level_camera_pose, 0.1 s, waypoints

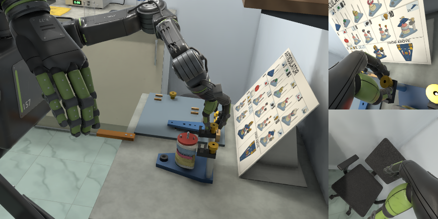R -129 266 457, 0 100 0, 73 0 -68, 96, tips 15 -12 123, 21 106 124, 4 106 125, -13 107 122, -28 104 102. L 179 521 844, 0 100 1, -86 0 -52, 21, tips 15 -28 124, 24 -64 126, 7 -64 125, -10 -40 59, -21 -40 53. Base. Camera 645, 3 49 87, 100 -7 0
R468566364500600500573500432096t500500500i500500500m500500500r500500500l500500500 L545630461500600501414500448021t500500500i500500500m500500500r500500500l500500500 B500500500

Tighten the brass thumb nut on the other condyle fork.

R468567364500600500573500432096 L545631461500600501401500490007t502487497i499505499m500503499r500499498l500499498
